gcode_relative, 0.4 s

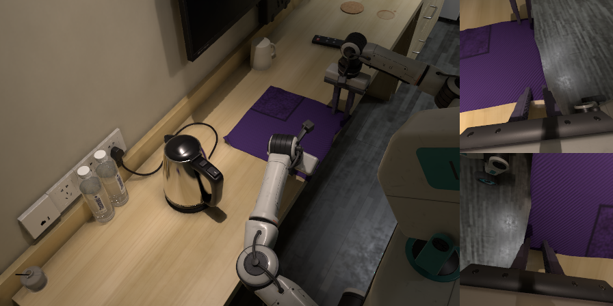R 440 -548 764, 0 0 -100, 100 -3 0, 30. L 438 -267 768, -1 -52 -85, -100 4 0, 30. Camera 151 481 1739, 39 -53 -75, -84 -54 -5

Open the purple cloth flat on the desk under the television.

T1 G91 G1 X3.0 Y0.5 Z0.3 A-0.3 B0.1 C0.8 S19.4
T2 G91 G1 X2.3 Y0.0 Z0.2 A-0.3 B0.3 C0.7 S10.9
